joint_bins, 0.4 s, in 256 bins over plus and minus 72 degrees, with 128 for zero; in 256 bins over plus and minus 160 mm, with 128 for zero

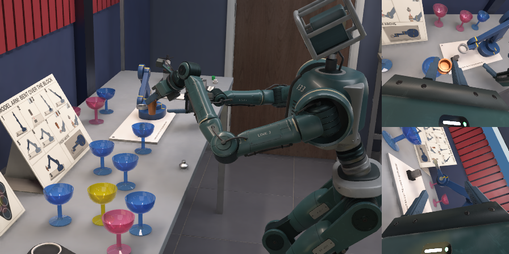R joints 41 52 -46 100 -126 2 -75, 616 -186 134, 81 58 8, -1 -14 99, 90. L joints 68 13 -39 88 -141 84 22, 636 39 195, 70 -34 -63, -42 -91 2, 31. Torso joints 280. Base. Camera 156 1937 798, 16 -93 -34, -98 -18 2

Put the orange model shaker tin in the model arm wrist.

128 128 128 128 128 128 128 208 135 113 121 113 127 121 125 0 128 128 128 128
